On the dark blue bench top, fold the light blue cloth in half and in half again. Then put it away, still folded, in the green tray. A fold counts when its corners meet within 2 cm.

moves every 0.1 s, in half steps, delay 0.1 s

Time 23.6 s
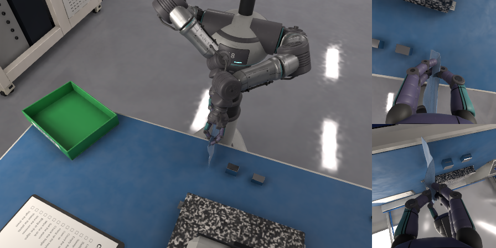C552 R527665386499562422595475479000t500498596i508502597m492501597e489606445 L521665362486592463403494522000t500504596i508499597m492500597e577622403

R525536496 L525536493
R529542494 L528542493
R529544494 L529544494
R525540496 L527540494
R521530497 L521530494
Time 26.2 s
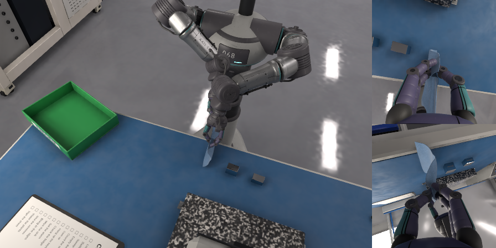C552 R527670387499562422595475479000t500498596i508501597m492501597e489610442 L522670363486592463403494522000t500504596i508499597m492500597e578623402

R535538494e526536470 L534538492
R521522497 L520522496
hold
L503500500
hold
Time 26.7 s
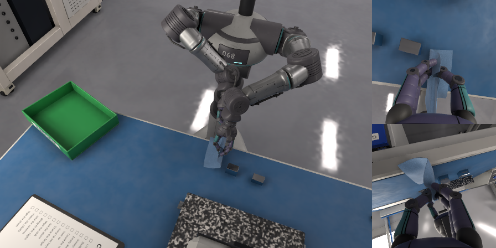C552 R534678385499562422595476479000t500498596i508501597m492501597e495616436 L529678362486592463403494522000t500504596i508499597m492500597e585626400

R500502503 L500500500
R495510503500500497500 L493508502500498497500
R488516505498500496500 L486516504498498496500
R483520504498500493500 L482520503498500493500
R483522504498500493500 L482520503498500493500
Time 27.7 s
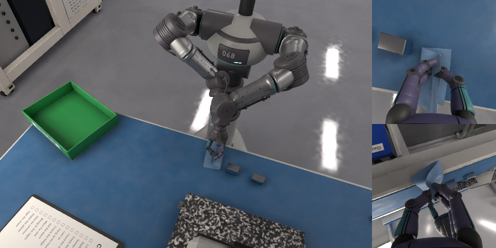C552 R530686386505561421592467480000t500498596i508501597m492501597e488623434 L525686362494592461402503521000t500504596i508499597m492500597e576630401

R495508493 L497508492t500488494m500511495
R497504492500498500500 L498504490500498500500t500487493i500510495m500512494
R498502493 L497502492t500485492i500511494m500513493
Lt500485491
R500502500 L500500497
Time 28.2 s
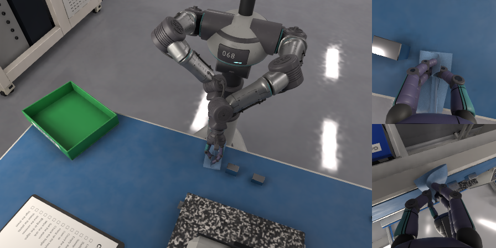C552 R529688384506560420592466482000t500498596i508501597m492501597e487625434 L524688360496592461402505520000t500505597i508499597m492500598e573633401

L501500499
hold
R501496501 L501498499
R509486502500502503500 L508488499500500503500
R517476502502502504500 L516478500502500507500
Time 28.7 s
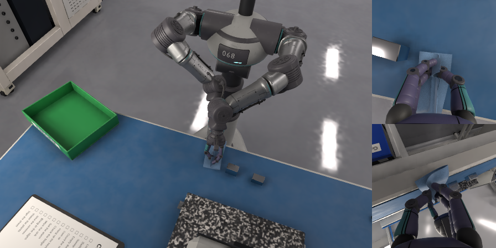C552 R529688384506560420592466482000t500498596i508501597m492501597e487625434 L524688360496592461402505520000t500504596i508499597m492500598e573633401

R524474500502502507500 L523474499502502507500
R527478500502500507500 L525478498502502507500
R531486498500500506500 L528486495
R532494497502502504500 L529494494502500504500
R529498494 L529498494500502503500
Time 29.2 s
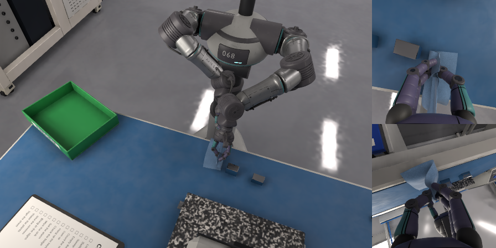C552 R534683384503561421594471481000t500498596i508501597m492501597e494621434 L529683360491592462402499521000t500504596i508499597m492500598e581628400

R527498494 L527498494500502503500
R518498497 L517498496
hold
R501500501499500501500
hold
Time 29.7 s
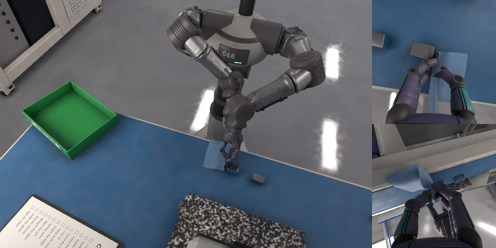C552 R540683382501562422594472479000t500498596i508501597m492501597e499621432 L535683359489592463402497522000t500504596i508499597m492500598e587628399

hold
R489500504500500497500 L489502501499500499500
R478502507 L478504504498500496500
R472506507498502496500 L472506507498500496500
R474506509500502494500 L473506506498500496500
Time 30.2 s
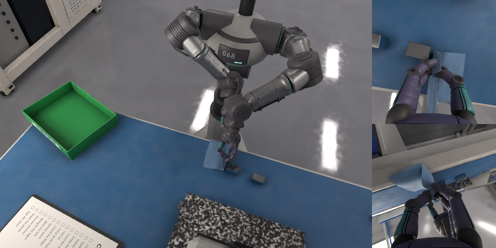C552 R537683383502561421594471480000t500498596i508501597m492501597e497621433 L532683359490592462402499522000t500504596i508499597m492500598e584628399

R478508507 L476508503498500496500
R481512507498500496500t500512493i500490495m500490495 L479512503498500496500t500489494i500508496m500510495
R483514504498500496500t500513492i500489494m500489494 L482514503500500497500t500488493i500509495m500511494
R485514502t500514492i500488494 L485516502500502497500t500486492i500510494m500512493
R487512502500502497500 L487514502500502497500t500485492i500511494m500513493
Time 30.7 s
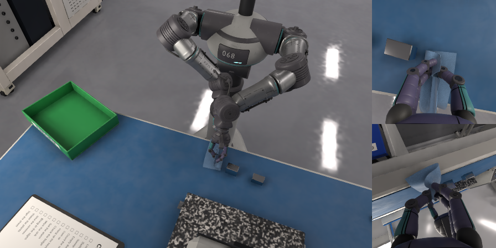C552 R532686384504561421592467479000t500498596i508501597m492501597e491623433 L526686360494592461402502522000t500505596i508499597m492500598e577631400

R490510502 L490512499500500497500
R495506503m500488493 L494506500t500487493i500510495m500511494
Lt500485492i500511494m500512493
Lm500513493
hold
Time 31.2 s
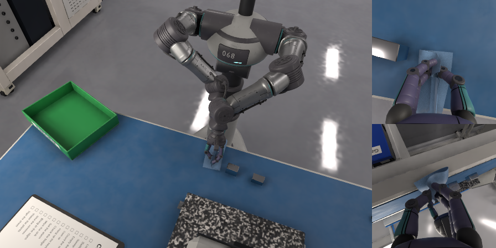C552 R529688384504561421592466479000t500498596i508501597m492501597e489625433 L524688361495592461403504522000t500504596i508499597m492500597e574633401

L501500499499500499500t500485491
R504500498500500497500 L505500497
R510500498498502496500 L507500495498502496500
R513500498498502496500 L510500495
R510498498498502496500 L508500497498502496500
R507498498 L505498497
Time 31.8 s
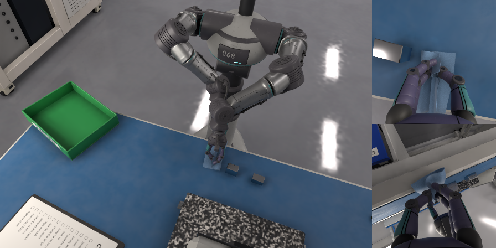C552 R531688383505560420591464478000t500498596i508501597m492501597e490626433 L525688360497592461403506523000t500504596i508499597m492500597e574633401

hold
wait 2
Rt500511493i500491495m500491495 Lt500487493i500509495m500510494
Rt500498498i500503499m500503499 Lt500497497i500499498m500500498
R500498503t500484500i500516500m500516500 Lt500508499i500489499m500488499
Rt500479500i500520500m500521500 Lt500513500i500485500m500484500
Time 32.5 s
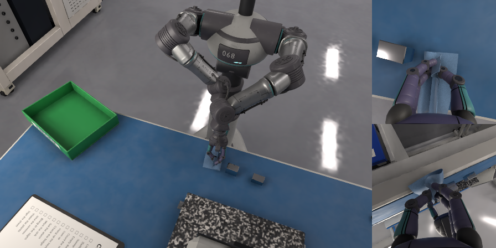C552 R532688383505560420590463478000t500498596i508502597m492501597e490626432 L526688360498592460403508524000t500504596i508499597m492500597e575632401

Rt500481500i500519500m500519499 Lt500514501i500485501m500484500
Rt500490500i500510500m500510500 Lt500508501i500492501m500491500
Rt500497500m500504500 Lt500502500
Ri500501500m500501500
hold
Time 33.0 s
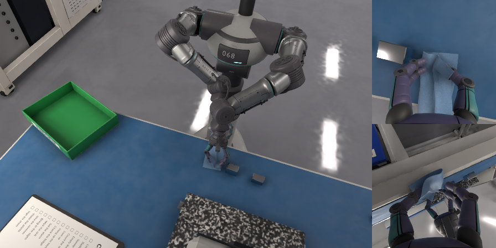C552 R532688383505560420590463478034t500477596i508522597m492522597e490626433 L526688359497592460403508524022t500517596i508484597m492483597e575632401

R500498500 L501498501
R500496500 L501496501m500501500
R500494500 L500492500
R501484501 L499482501
R501468501 L496468502
R500460500 L497456503
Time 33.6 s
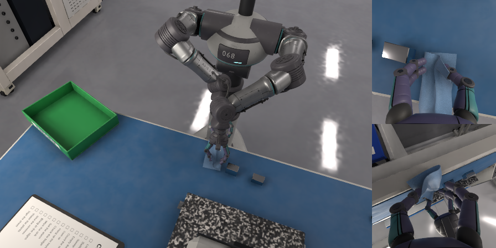C552 R532686383505560420590463478034t500477596i508522597m492522597e490625433 L526685360497592460403508524022t500517596i508484597m492484597e575631401

R500458500 L499448501
R500466500501496501500 L504446501503498500500
R500478500506490505500 L517448502506496500500
R499486499515480513500 L536450505508490499500
R499490499524468521500 L557450505514484499500
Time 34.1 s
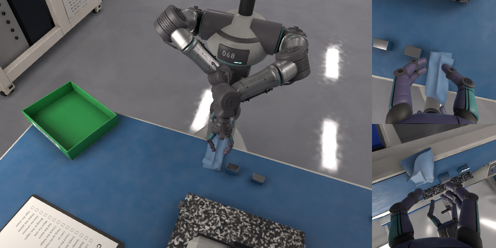C552 R532677383507562422592466481034t500477596i508522597m492522597e490617437 L528672360498593462403507522022t500517596i508484597m492484597e577625402

R500490500527462527500 L568454507518482500500
R501490499527460529500e546454517 L571458507518480500500
R501492496526460531500e543468511 L574462507517480502500
R501492496523458534500e518494500 L578464508519478503500
R501494499524454540500e492518488 L586464509521478503500
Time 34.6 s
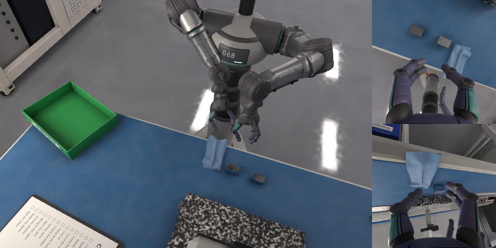C552 R532675383512581443599493510034t500477596i508522597m492522597e498607441 L547661362502597477400504505022t500517596i508484597m492484597e590618402

R501496501524452545500 L588462509521476503500
R501498501520450550500 L590462507523476504500
R503502503513446552500 L581466508520480504500
R506506505509440553500 L567472506516484503500
R505514510503434554500 L544482504510488504500
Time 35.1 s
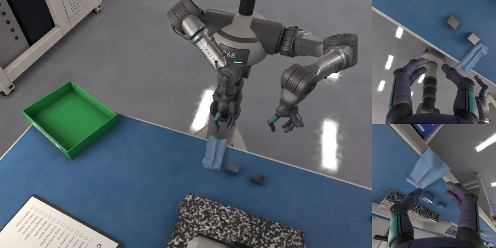C552 R532675383496591459579528554034t500477596i508522597m492522597e500611438 L569651365501600496401501486022t500517596i508484597m492484597e607616405

R505524515496432553500e530496500 L520490502
R505530518485440548500e534492504
R505532515477454538500e539492505 L499500501
R504536514473472527500e532506497
R502542510470488516500e523524486
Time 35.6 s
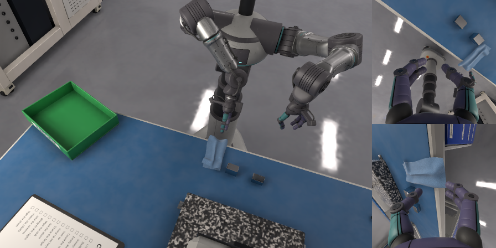C552 R533681386483582445529557577034t500477596i508522597m492522597e509610438 L573650365500600500402500482022t500517596i508484597m492484597e611616406

R502544507469496510500e514538478
R503538503473500506500e507544474
R503526503483500504500e502536480
R501512501e498520490
R500504500497500500500
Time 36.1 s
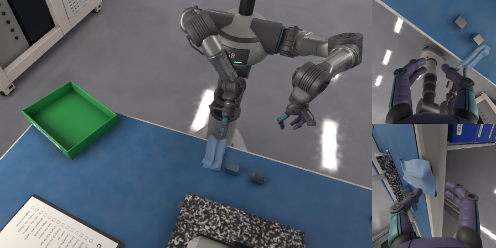C552 R534691388479565427518576562034t500477596i508522597m492522597e512619433 L573650365500600500402500482022t500517596i508484597m492484597e611616406

hold
hold
hold
R497502492t500497500i500504500m500503500
R495504482t500495500i500505500m500504500e490514494
R494504476t500496500m500504500e484518491
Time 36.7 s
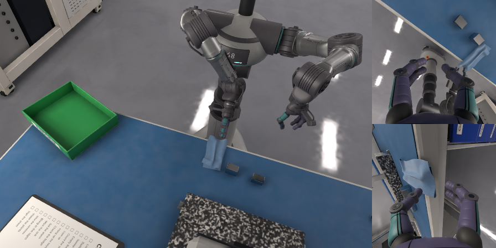C552 R534692387479564426518577562034t500477596i508522597m492522597e512620432 L573650365500600500402500482022t500517596i508484597m492484597e610616406

R494504479e484518491
R495504482e485518492
R495502485e486514495
R495500488e487512497
R495500490e489508498
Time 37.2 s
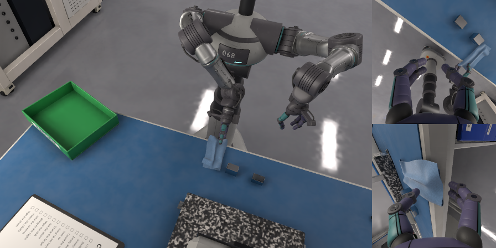C552 R532693381479564426518576562042t500473596i508527597m492526597e508624430 L573650365500600500402500482022t500517596i508484597m492484597e611616406

Re491508498
hold
hold
Rt500502500i500498500m500498500
Rt500505500i500495500m500495500
R501498501
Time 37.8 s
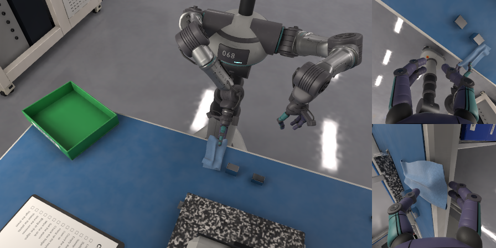C552 R531693380479564426518577562042t500473596i508527597m492526597e506626430 L573650365500600500402500482022t500517596i508484597m492484597e611616406

Rt500505500i500495500m500495500
Rt500505500i500495500m500495500
Rt500505500i500495500m500495500
Rt500505500i500494500m500495500
Rt500505500i500494500m500495500
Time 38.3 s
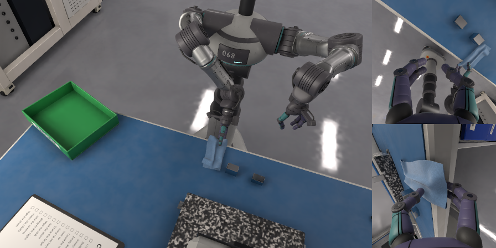C552 R532693380479564426518577562029t500480596i508520597m492520597e506626430 L573650365500600500402500482022t500517596i508484597m492484597e611616406

Rt500505500i500494500m500495500
Rt500505500i500494500m500495500
Rt500505500i500498500m500495500
Rt500506500i500499499m500495500
Rm500499500
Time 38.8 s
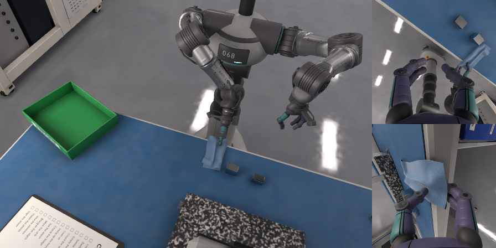C552 R532693380479564426518577562017t500486596i508514598m492513597e506626430 L573650365500600500402500482022t500517596i508484597m492484597e611616406

Rt500504498i500496499m500497499
Rt500510496i500492498m500492497
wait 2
R500502500
hold
R499500501
R500500503
R500500503
R500500503
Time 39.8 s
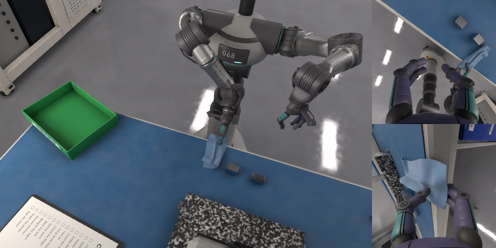C552 R532692381479564426518577562007t500490596i508509596m492507595e506625430 L573650365500600500402500482022t500517596i508484597m492484597e610616406

R500500503i500497499
Rt500505498i500497499m500498500
R502500504t500506497i500497499m500497499
Rt500505498i500498500m500498500
R502500504t500506498i500498500m500498499
R502500504t500506498m500497499
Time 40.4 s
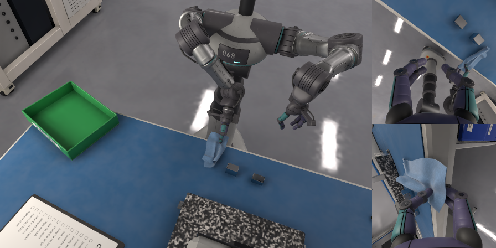C552 R532692382479564426518577562001t500493595i508505595m492505595e506625430 L573650365500600500402500482022t500517596i508484597m492484597e610616406

Rt500508497i500497499m500496498
R501498501t500509496i500496498m500494498
R500486500506500500500t500510495i500495497
R499476499511500496500t500511495i500494497m500493497
R498472496514500496500
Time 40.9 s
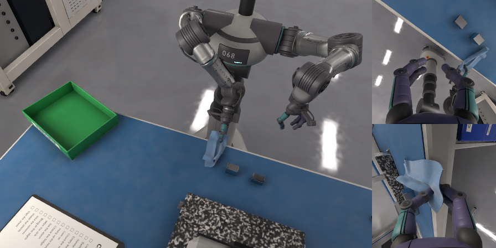C552 R532691382479565427518576563000t500496594i508504595m492504595e506624431 L573650365500600500402500482022t500517596i508484597m492484597e611616406

R500474497514500496500i500494498m500493497
R500482500
Rt500509495i500493497
R500498500
hold
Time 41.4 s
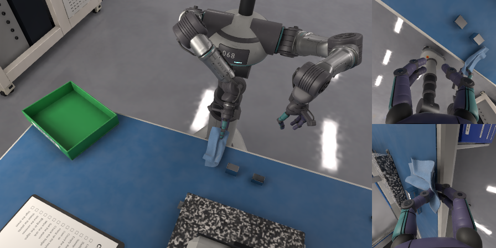C552 R532686382481572433520569569000t500497594i508504595m492504595e504620432 L573650365500600500402500482022t500517596i508484597m492484597e611616406

R500500500
R500506500497500500500
R500512500494500500500
R500516500493500502500
R500518500493500502500
R500516500493500502500
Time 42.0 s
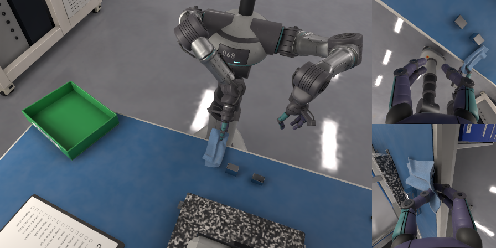C552 R532688381480570431520572567000t500497594i508504595m492504595e505621432 L573650365500600500402500482022t500517596i508484597m492484597e610616406

R500512500
R500508500499500501500
hold
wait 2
Ri500506501m500506501
Ri500505500m500505500
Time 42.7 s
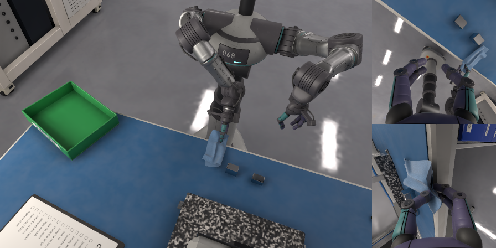C552 R532691381479567429519574564000t500497594i508504595m492503595e506623431 L573650365500600500402500482022t500517596i508484597m492484597e611616406

Ri500508502m500508502
Ri500510502m500509502
Ri500510502m500510502
Ri500510502m500509502
Ri500510501m500509501
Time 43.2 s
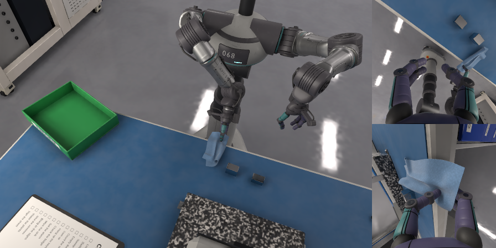C552 R532691381479567429519574565000t500505589i508515597m492515598e506623431 L573650365500600500402500482022t500517596i508484597m492484597e611616406

Ri500509500m500508500
Ri500508500m500507500
Ri500508499m500507499
Ri500508499m500507499
Ri500507499m500507499
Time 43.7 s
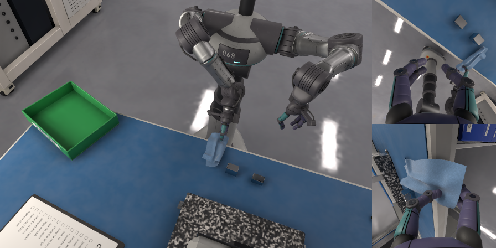C552 R532691381479567429519574565010t500506589i508528598m492526598e506623431 L573650365500600500402500482022t500517596i508484597m492484597e611616406

Rm500507499
hold
hold
hold
hold
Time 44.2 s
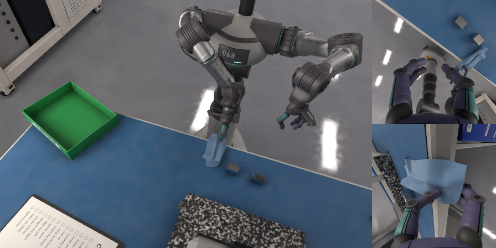C552 R532691381479567429519574564017t500506589i508535597m492534597e506623431 L573650365500600500402500482022t500517596i508484597m492484597e611616406

R500498500t500483506i500488500m500488500 L480506498502488504500t500503500i500497500m500497500
R499498499t500468507i500491500m500491500 L460516497502476510500t500506500i500494500m500493500
R497498497t500470506i500494500m500494500 L446522495499470513500t500509500i500491500m500490500
R499496499 L440524492498466514500t500511500i500489500m500489500
R499496499 L434524493497462516500t500512500i500488500m500488500
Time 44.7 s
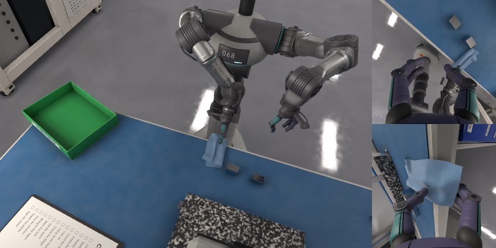C552 R532691381479567429519574565030t500486596i508527597m492527597e506623431 L567652365495600500404496471029t500521596i508480597m492480597e607617404

R500498500497500500500 L433528494495460517500t500511500i500489500m500489500
R500500503493500502500 L433530494495462517500t500507500
R502504507488500505500 L433532494494464516500
R502506510482500505500e508516494 L432534493492462515500
R504506511478500507500e502524491 L432538493492462515500
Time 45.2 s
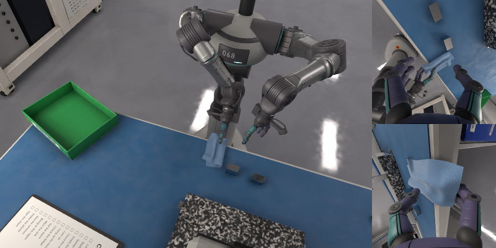C552 R532691381478563426518578561042t500473596i508527597m492527597e507623431 L548661362481598491424480439059t500536596i508465597m492465597e599619402

R505506512475500507500e501530490 L430544494490460515500
R505508512475500507500e511528491 L429546493488460513500
R505508512476500506500e517524493 L430546494488462513500
R504506511478500507500e511526494 L435544496489464512500
R502506510482500505500e505528494 L445538496489470509500
